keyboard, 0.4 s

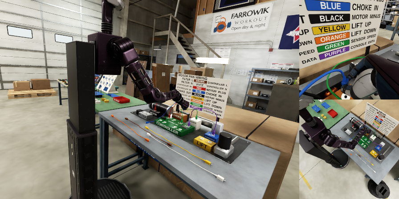R 314 331 1144, 11 78 62, 98 0 -17, 2, tips 12 30 104, 13 51 105, 6 38 53, -9 35 47, -18 35 43. Base. Camera 463, 2 24 97, 100 -8 0

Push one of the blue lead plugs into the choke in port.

> f6 s1 x1
